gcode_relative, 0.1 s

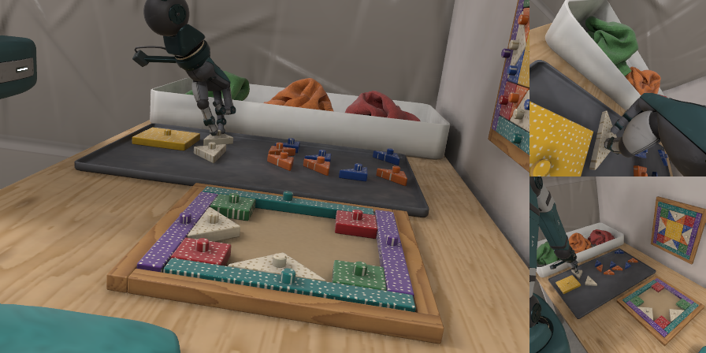R 411 351 824, 25 -11 -96, 43 90 0, 4, tips 15 32 125, 16 57 126, 7 43 74. Base. Camera 586 -661 1033, -7 96 -28, 99 10 9

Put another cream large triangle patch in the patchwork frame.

G91 G1 X-0.2 Y-0.1 Z3.6 A0.0 B0.0 C0.0 S0.0
M100 (thumb) 0.1 1.8 -0.6
M100 (middle) 0.0 0.0 -1.6
